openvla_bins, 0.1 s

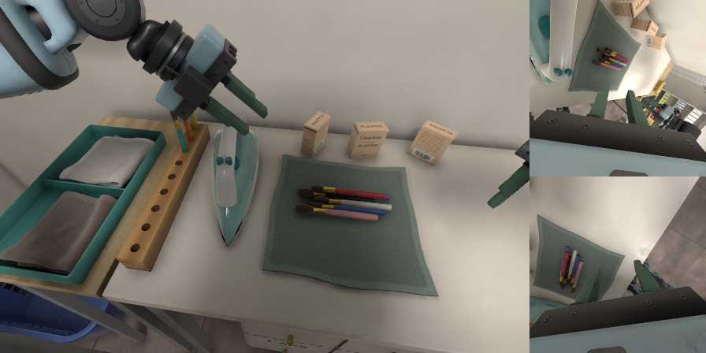R 327 51 319, 0 66 75, 49 65 -57, 56. L -22 -88 388, 71 47 52, 70 -54 -46, 30. Base. Head 9 49. Camera 1284, 0 -66 -75

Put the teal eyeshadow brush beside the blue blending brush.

128 128 128 128 128 128 130 120 125 131 119 124 119 70 128 128 128 128 128
